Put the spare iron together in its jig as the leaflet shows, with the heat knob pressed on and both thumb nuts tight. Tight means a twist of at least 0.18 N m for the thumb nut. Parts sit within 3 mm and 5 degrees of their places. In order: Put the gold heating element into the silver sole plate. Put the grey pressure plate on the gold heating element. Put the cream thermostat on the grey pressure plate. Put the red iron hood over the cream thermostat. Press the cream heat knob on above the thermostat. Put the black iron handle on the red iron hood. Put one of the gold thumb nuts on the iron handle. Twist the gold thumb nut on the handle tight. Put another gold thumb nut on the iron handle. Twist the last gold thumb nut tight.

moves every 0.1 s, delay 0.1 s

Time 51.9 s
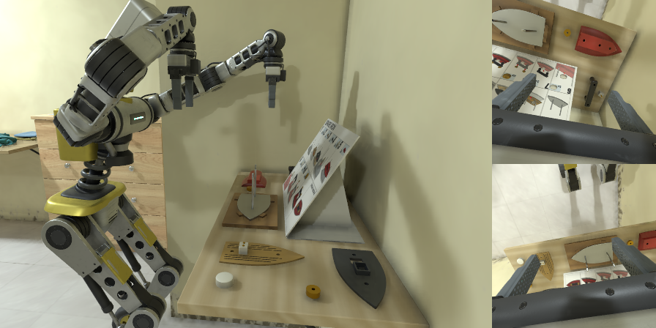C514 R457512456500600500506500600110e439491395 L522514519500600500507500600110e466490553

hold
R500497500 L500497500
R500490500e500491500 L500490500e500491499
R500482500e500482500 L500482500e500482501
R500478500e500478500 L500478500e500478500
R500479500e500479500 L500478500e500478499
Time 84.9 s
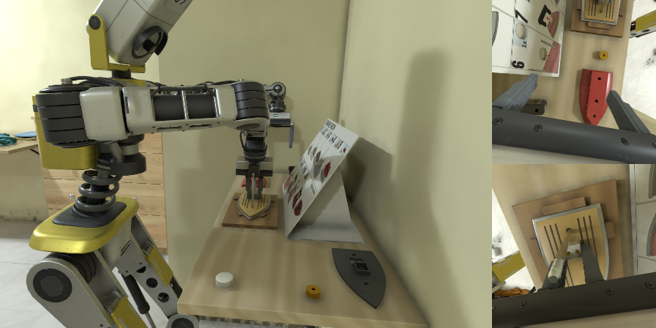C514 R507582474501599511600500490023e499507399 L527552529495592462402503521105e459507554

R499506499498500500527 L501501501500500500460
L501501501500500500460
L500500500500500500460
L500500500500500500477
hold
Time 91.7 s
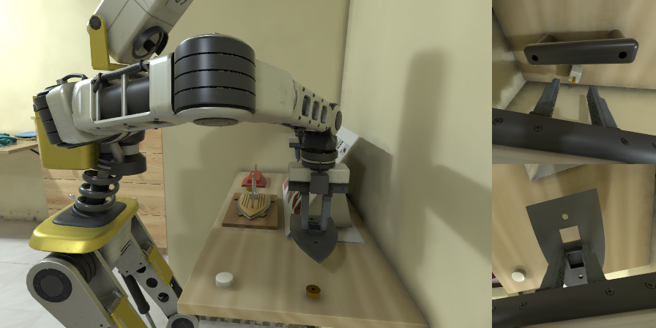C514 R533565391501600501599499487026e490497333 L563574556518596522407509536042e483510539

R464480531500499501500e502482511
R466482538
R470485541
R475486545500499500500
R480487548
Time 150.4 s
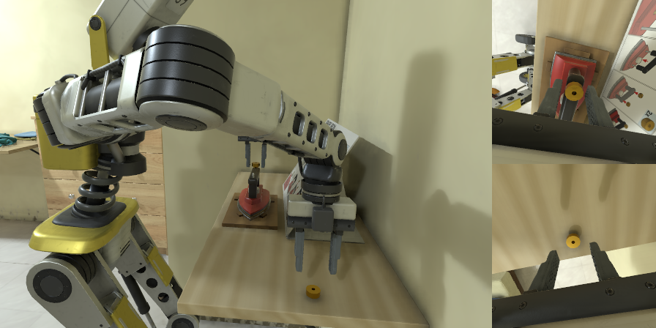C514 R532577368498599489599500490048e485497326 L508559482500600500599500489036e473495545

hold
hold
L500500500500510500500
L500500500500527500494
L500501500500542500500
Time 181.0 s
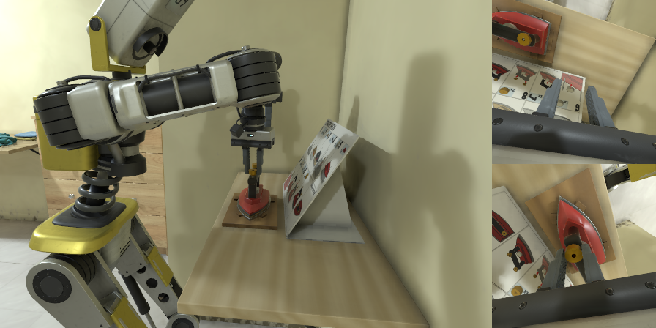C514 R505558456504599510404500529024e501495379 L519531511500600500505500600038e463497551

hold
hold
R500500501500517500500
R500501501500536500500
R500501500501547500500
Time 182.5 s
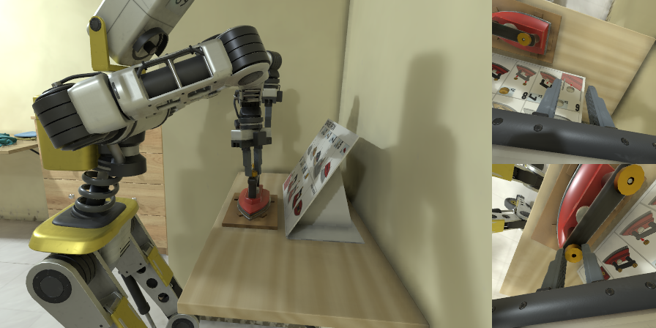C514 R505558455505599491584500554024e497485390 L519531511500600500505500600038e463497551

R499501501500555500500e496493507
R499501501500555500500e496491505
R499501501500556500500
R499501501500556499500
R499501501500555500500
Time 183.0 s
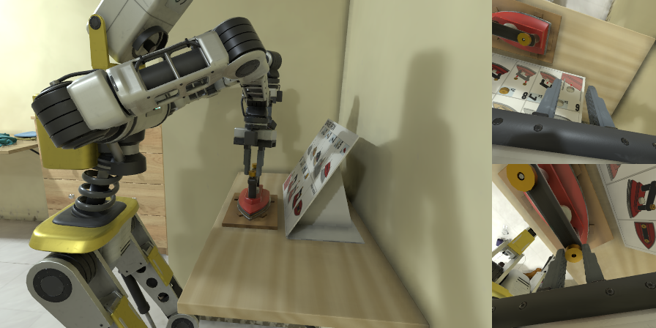C514 R505558455495599491588500452024e495482393 L519531511500600500505500600038e463497551

R499500501500555500500
R499500502500555500500
R499500502500556500500e492486500
R500500502500556500500e490483501
R500500502500555500500e490485501
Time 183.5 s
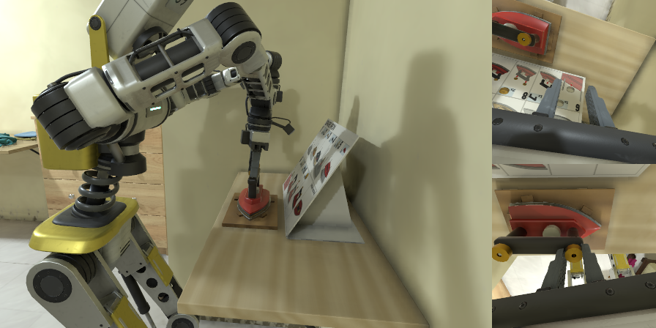C514 R505558456489599500501500400024e492476392 L519531511500600500505500600038e463497551

R500501502500555500500e494489498
R500501502500555500500e493488500
R500501501500554500500e489485504
R500501501500550500500e491489503 L500501501
R500501501500541500500e492491504
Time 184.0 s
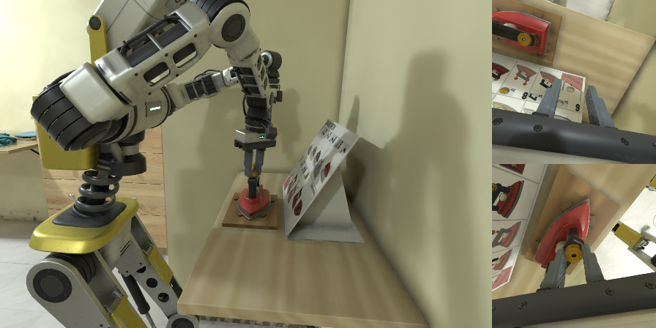C514 R505558456495599509414500449024e487468393 L518531511500600500505500600038e463497551

R500501501500524500500
hold
hold
hold
R500501500500500500515
R500501500500500500511
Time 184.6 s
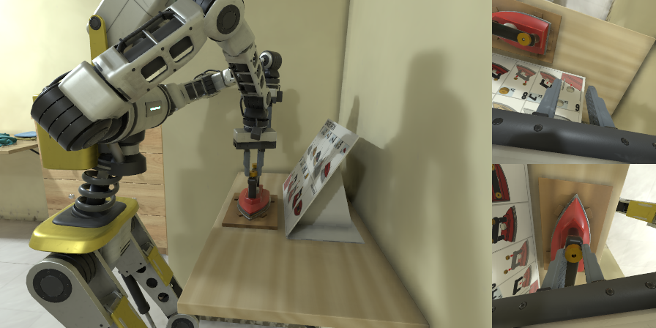C514 R505558456498599510403500477024e484465394 L519531511500600500505500600038e463497551

hold
R500500500500499500500
R500500500500489500500
R499500500499472500500
R499500500499458500500
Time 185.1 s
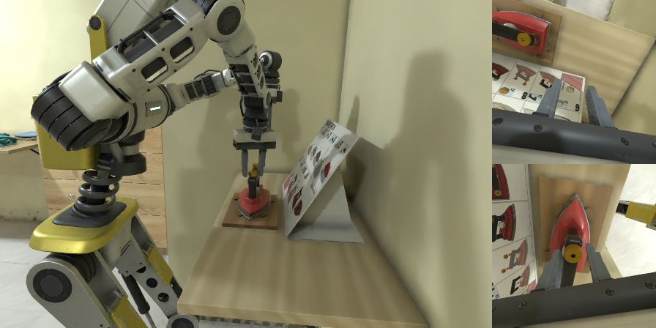C514 R505559456497599510404500471035e485466393 L519531511500600500505500600038e463497551

R500500499499449499500
R500500499499444499500
R500500498499443499500
R500501498500443499500
R500501499500443499500
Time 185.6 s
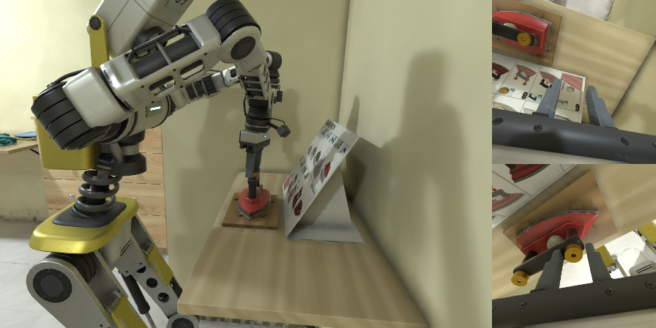C514 R505559456492600502469500405035e492476390 L519531511500600500505500600038e463497551

R501500500500443499500
R501500500500443499500
R501500499501443499500
R500500499501443499500
R501500500501443500500e503506498
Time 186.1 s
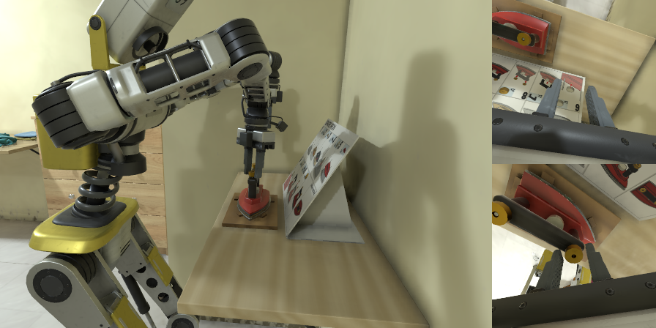C514 R505559455496600495571500430035e496483390 L519531511500600500505500600038e463497551

R501500500501443500500
R500500501501443500500
R500500501501443500500
R500500500501443500500
R500500500501443501500
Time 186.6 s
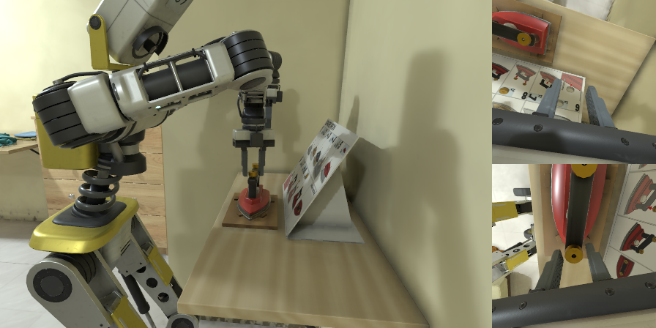C514 R505559456502600496595500531035e498488388 L519531511500600500505500600038e463497551

R500500501501443501500
R500500501501443501500
R500500500500443501500
R500500500500443501500e501506497
R500500501500443501500
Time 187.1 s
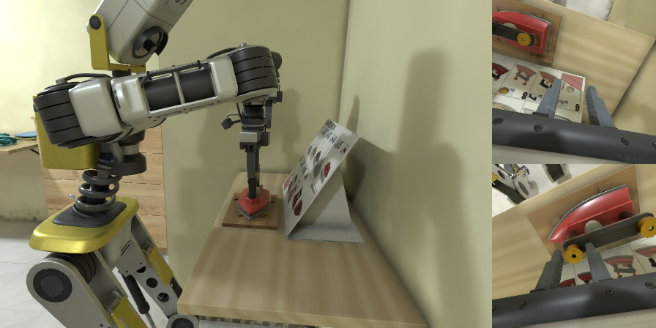C514 R505559456502600500515500599035e501494384 L519531511500600500505500600038e463497551

R500499501499443501500
R500499500499446501500
R499500500499452501500
R500500499500466500500
R500500500500484500500
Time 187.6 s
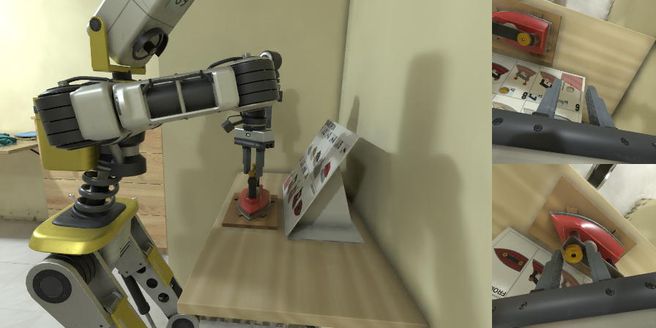C514 R505558456500600500423500564035e501498384 L519531511500600500505500600038e463497551

hold
hold
hold
R500500500500500500483
hold
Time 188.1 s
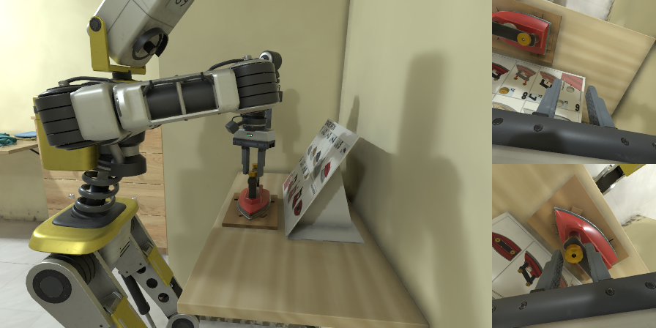C514 R505558456500600500415500552035e502498384 L519531511500600500505500600038e463497551

hold
hold
R500500500500510500500
R500500500500526500493
R500501500500540500500
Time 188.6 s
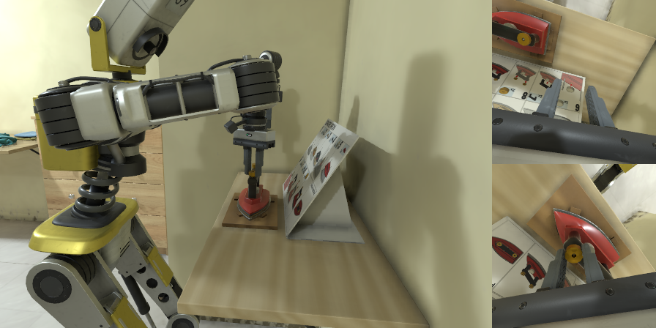C514 R505558456500600500421500562024e502498384 L519531511500600500505500600038e463497551

R500501500500549500504e498491501
R500501500500552500500
R500501500500553500500
R500501500500554500500
R500501500500554500500
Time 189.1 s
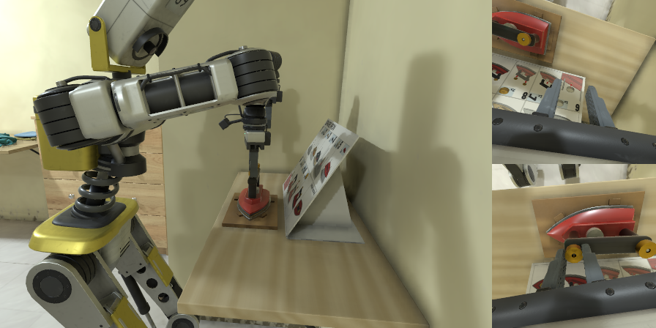C514 R505558456500600500505500600024e501494384 L519531511500600500505500600038e463497551

R500501500500554500500
R500501500500554500500
R500501500500554500500e497488502
R500501500500554500500e496487503
R500501500500553500500
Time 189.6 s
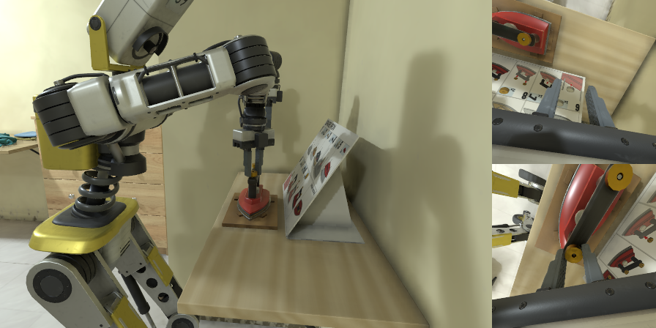C514 R505558456500600500589500546024e499489385 L519531511500600500505500600038e463497551

R500501501500553500500
R500501501500554500500
R500501501500554500500
R500501501500554500500
R500501501500554500500e493486506
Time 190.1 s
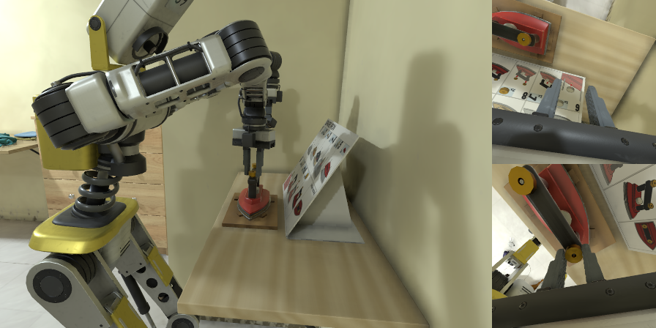C514 R505558456500600500585500448024e497484387 L519531511500600500505500600038e463497551

R501501501500554500500
R501501500500553500500
R501501500500553500500
R500501500500554500500
R500501500500554500500
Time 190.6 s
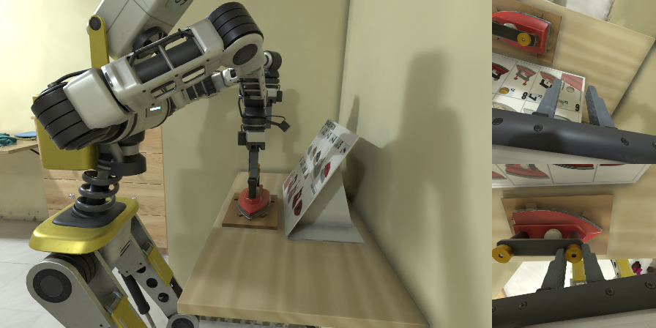C514 R505558456500600500499500400024e493477390 L518531511500600500505500600038e463497551

R501501500499554500500
R501501500499554500500
R501501500500554500500e493493507
R500502500500550500500e494494506
R500502500500545500500e492492508
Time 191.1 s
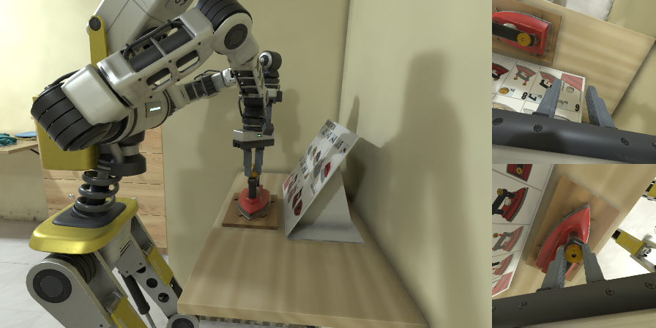C514 R505559456500600500414500449024e488471394 L518531511500600500505500600038e463497551

R500502500499532500500e493494508
R500502500499514500500
hold
R500502500500500500500
hold
R500502500500500500515
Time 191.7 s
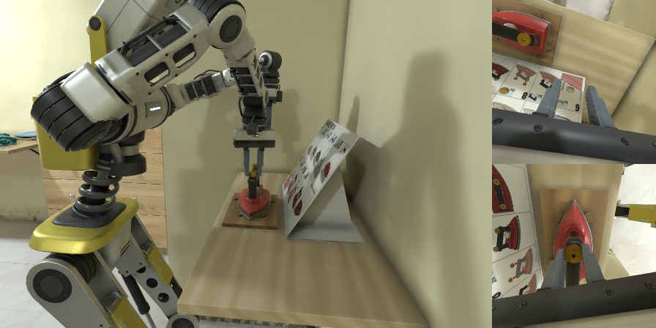C514 R505559456500600500401500486024e485468397 L519531511500600500505500600038e463497551

R500502500500499500511
hold
R500499500
R500499500500490500500
R500500500500473500500
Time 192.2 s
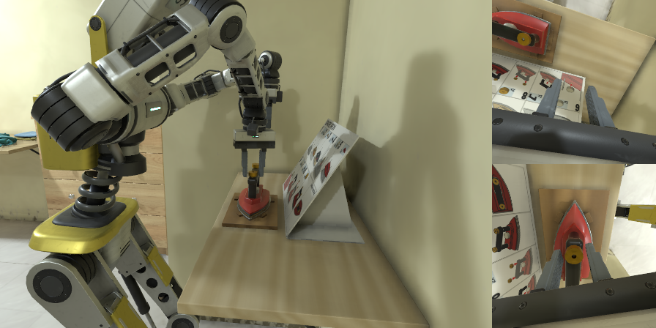C514 R505559456500600500401500485035e485468397 L519531511500600500505500600038e463497551

R500500500500458500500
R500500500500448500500
R500500500500444500500
R500500500500443500500
R500500500500443500500
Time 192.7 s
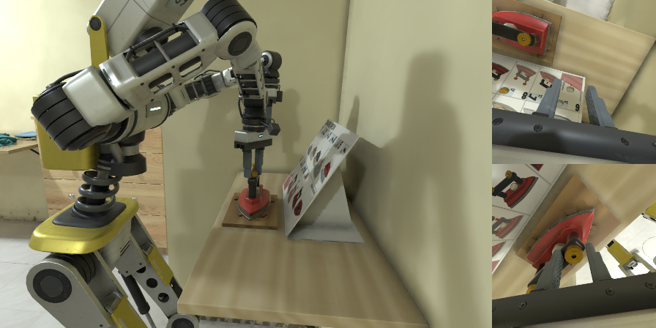C514 R505559456500600500442500418035e491474392 L519531511500600500505500600038e463497551

R500500500500443500500
R500500500500443500500
R501500500501443500500
R500500500501443500500
R500500500500443500500
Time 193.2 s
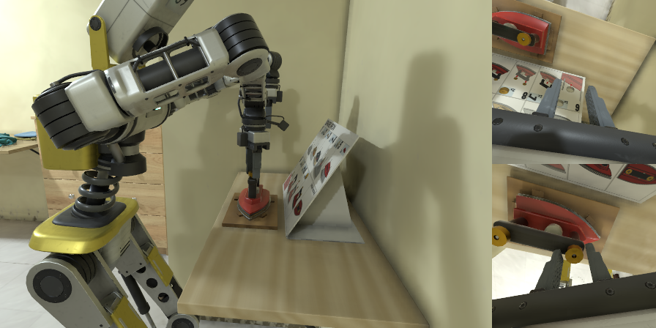C514 R505559456500600500547500412035e496482388 L519531511500600500505500600038e463497551

R500500500500443500500
R500500500500443500500e503509498
R500500500500443500500e503507499
R500500501500443500500
R500500501500443500500
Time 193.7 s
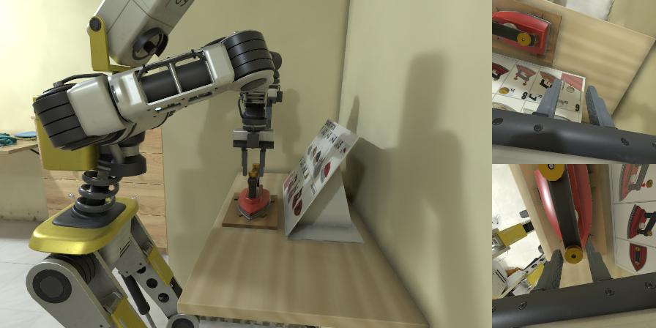C514 R505559456500600500600500501035e499488386 L519531511500600500505500600038e463497551

R500501500500443500500
R500500500500443500500
R499500499500443500500
R500500499500443500500
R500500500500443500500
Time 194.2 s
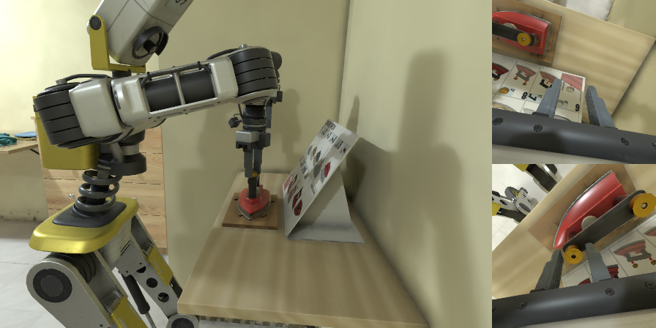C514 R505559456500600500544500590035e501494384 L519531511500600500505500600038e463497551

R500501501500443500500
R500500500500443500500
R500500500500446500500e500503500
R500500500500452500500
R500500500500466500500
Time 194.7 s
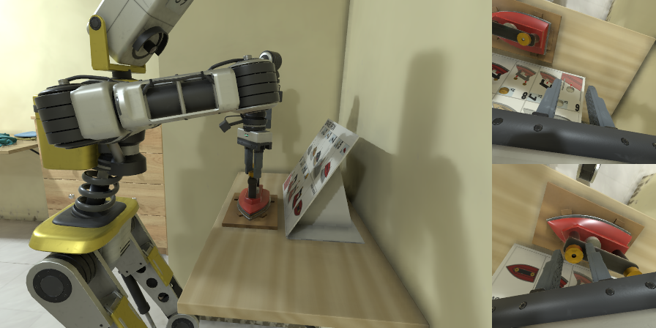C514 R505559456500600500442500582035e502498384 L519531511500600500505500600038e463497551

R500500500500484500500
hold
hold
R500500500500501500482
hold
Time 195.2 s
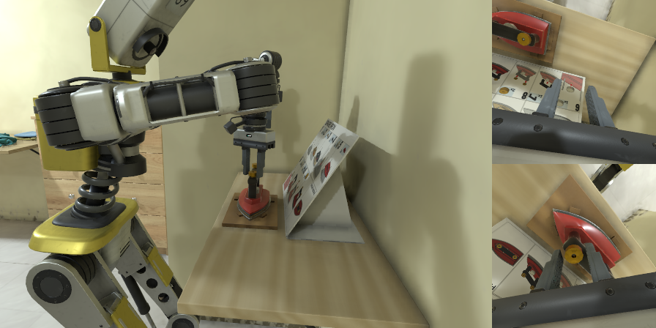C514 R505559456500600500419500559035e502499384 L519531511500600500505500600038e463497551

hold
hold
R500500500500503500500
R500500500500517500504
R500500500500533500500
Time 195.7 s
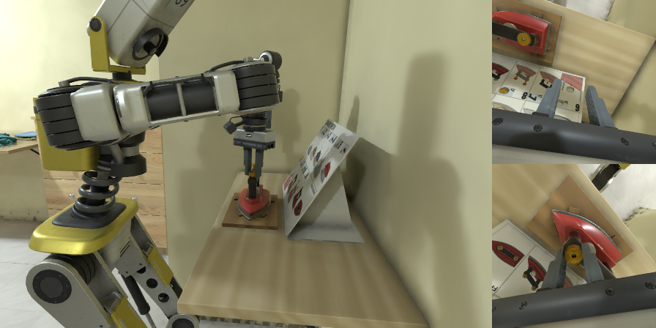C514 R505559456500600500423500564024e502499384 L519531511500600500505500600038e463497551

R500500500500545500500
R500500500500551500500
R500500500500553500500
R500500500500554500500
R500500500500554500500e498490502
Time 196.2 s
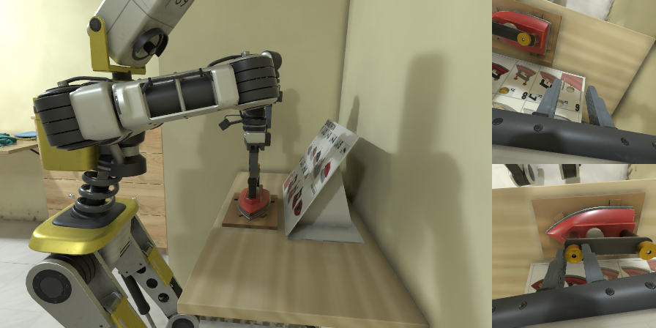C514 R505559456500600500503500600024e501496384 L519531511500600500505500600038e463497551

R500500500500553500500e498489503
R500500500500554500500e498491502
R500500500500554500500e497492502
R500500500500554500500e497491503
R499500500500554500500e497491503
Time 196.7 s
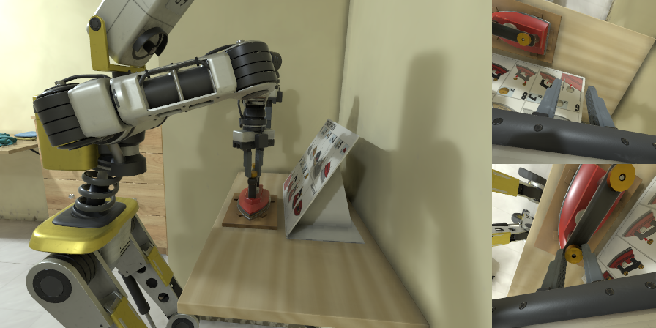C514 R505559456500600500588500548024e500491385 L519531511500600500505500600038e463497551

R500500500500554500500e497490503
R500500500500553500500e496490503
R500500501500553500500e496490504
R500500501500554500500e496490504
R500500501500554500500e495489504
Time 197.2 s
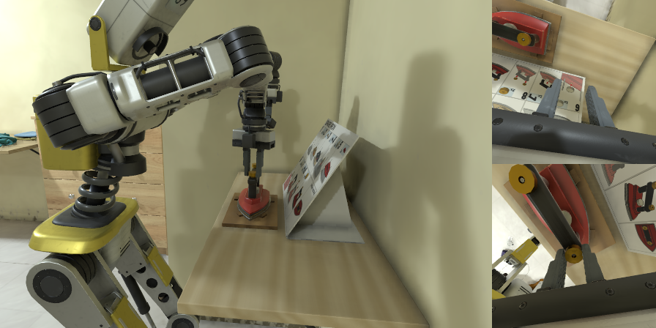C514 R505559456500600500586500450024e498486386 L519531511500600500505500600038e463497551

R500500500500554500500e494488504
R500500500500554500500
R500500500500554500500
R500500500500554500500
R500500500500553500500
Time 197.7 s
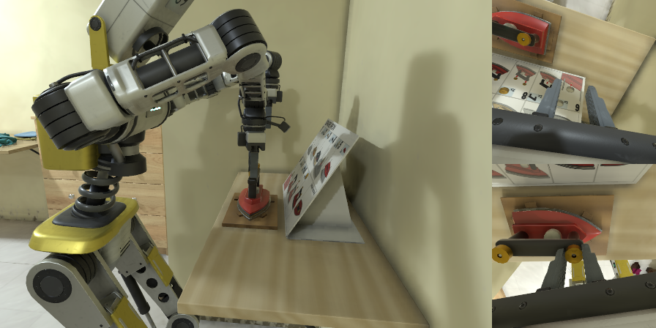C514 R505559456500600500500500400024e495480389 L519531511500600500505500600038e463497551

R500500500500553500500
R500500500500554500500
R500500500500554500500
R500500500500553500500
R500500500500548500500
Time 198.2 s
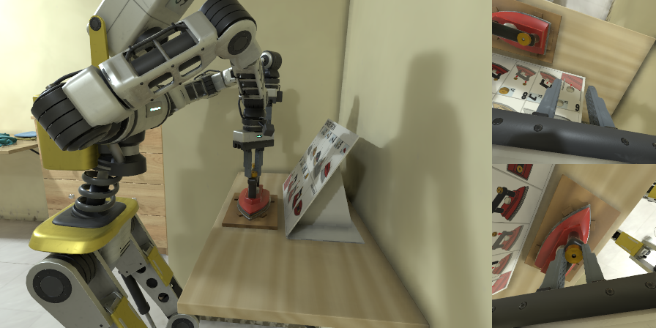C514 R505559456500600501414500448024e490473393 L519531511500600500505500600038e463497551

R500500500499540500500
R500500500499523500500
R500500500500507500500
hold
hold
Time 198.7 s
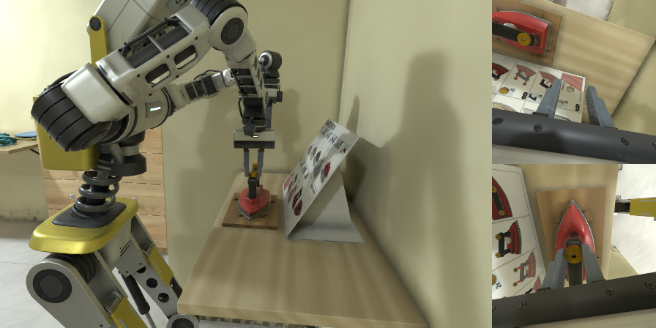C514 R505559456500600500400500494024e486469396 L519531511500600500505500600038e463497551

R500500500500500500514
R500500500500500500511
hold
hold
R500500500500490500500
R500500500500473500500
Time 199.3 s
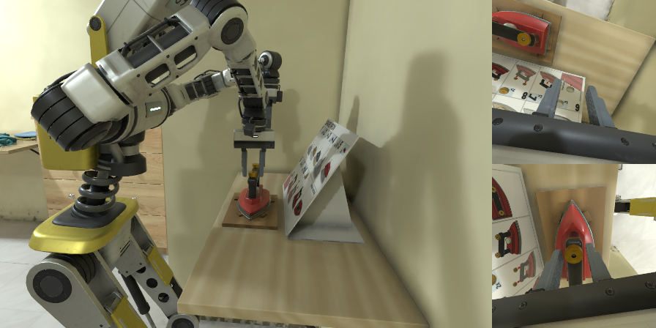C514 R505559456500600500400500494035e486469396 L519531511500600500505500600038e463497551

R500500500500458500500
R500500500500448500500
R500499500500444500500
R500499500500443500500
R500500500500443500500
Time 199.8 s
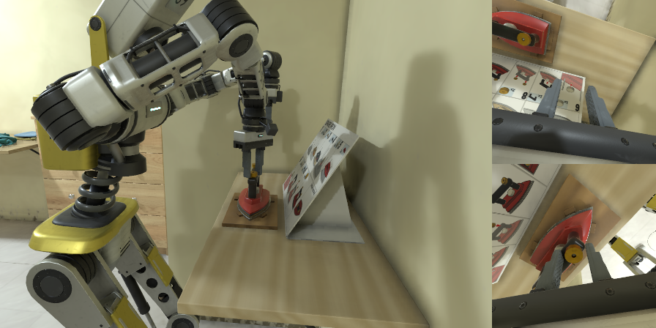C514 R505559456500600500435500424035e491474392 L519531511500600500505500600038e463497551

R500501500500443500500e508511493
R500500500500443500500e507511494
R500500500501443500500e507512494
R500501500500443500500
R500500499500443500500
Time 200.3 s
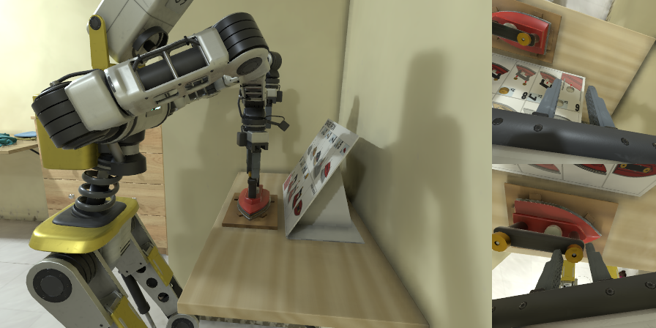C514 R505559456500600500539500408035e496482388 L519531511500600500505500600038e463497551

R500500500500443500500
R500500500500443500500
R500499500500443500500
R500500500500443500500
R500500500500443500500
